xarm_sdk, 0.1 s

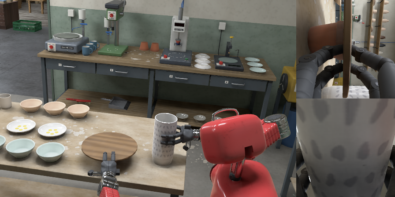R 331 -565 163, 99 14 0, -14 99 0, 101, tips 19 -56 147, 18 61 147, -18 61 147, -18 -55 147. L 566 -401 91, 22 -97 1, 0 1 100, 2, tips 18 9 145, 18 -9 145, -18 -9 145, -18 9 145. Camera 244 902 963, 11 -92 -39, -99 -14 6
right.set_servo_cartesian([331.5, -565.0, 163.2, -30.1, 89.8, -21.8])
right.set_gripper_position(681)
right.move_thumb(18.7, -55.7, 147.5)
right.move_index(18.4, 61.3, 147.1)
right.move_middle(-18.4, 61.2, 147.2)
right.move_ring(-18.4, -54.9, 147.2)
left.set_servo_cartesian([565.7, -400.5, 90.8, 89.3, 0.2, 13.0])
left.set_gripper_position(14)
left.move_thumb(18.4, 9.3, 144.7)
left.move_index(18.4, -8.8, 144.7)
left.move_middle(-18.4, -8.8, 144.7)
left.move_ring(-18.4, 9.2, 144.8)

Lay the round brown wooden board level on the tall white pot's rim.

right.set_servo_cartesian([330.7, -564.6, 162.5, -24.2, 89.9, -15.9])
right.set_gripper_position(581)
right.move_thumb(18.4, -23.6, 146.3)
right.move_index(18.4, 0.9, 138.0)
right.move_middle(-18.4, 0.9, 138.1)
right.move_ring(-18.4, -1.0, 137.1)
left.set_servo_cartesian([563.3, -398.7, 105.9, 84.7, 0.2, 13.0])
left.set_gripper_position(0)
left.move_thumb(18.4, -18.5, 126.8)
left.move_index(18.4, 30.8, 115.2)
left.move_middle(-18.4, 30.8, 115.2)
left.move_ring(-18.4, -30.9, 115.2)
